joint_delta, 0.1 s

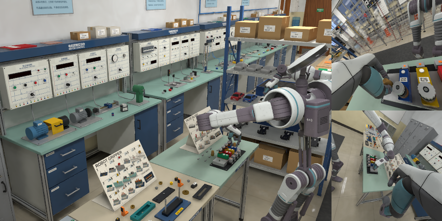R joints 108 74 -97 97 125 -72 -62, 597 -401 384, 0 0 -100, 17 99 0, 22, tips 24 29 133, 25 88 135, 9 54 92. L joints 76 32 -91 89 108 -65 -79, 558 3 63, 0 -1 -100, 59 81 -1, 7, tips 22 -38 153, 25 -76 155, 9 -55 88. Torso joints 559. Base. Camera -1105 1653 1169, 81 -49 -34, -52 -86 0

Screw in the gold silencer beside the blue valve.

R500500500500500500500501t500500500i500500500m500499500 L500500500500500500500493t495482496i505517495m500500499 B500500500
